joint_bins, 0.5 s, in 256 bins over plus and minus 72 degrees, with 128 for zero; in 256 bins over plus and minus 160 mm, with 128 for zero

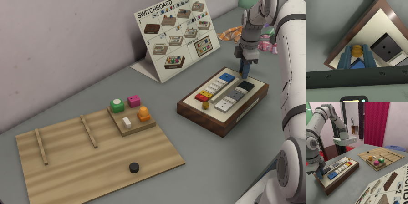R joints 46 62 63 0 55 -100, 539 -504 76, 0 0 -100, -81 59 0, 24. Torso joints 554. Base. Camera -36 465 788, 59 -51 -62, -66 -75 -1

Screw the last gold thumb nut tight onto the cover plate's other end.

128 128 128 128 128 226 24 128 128 128 128
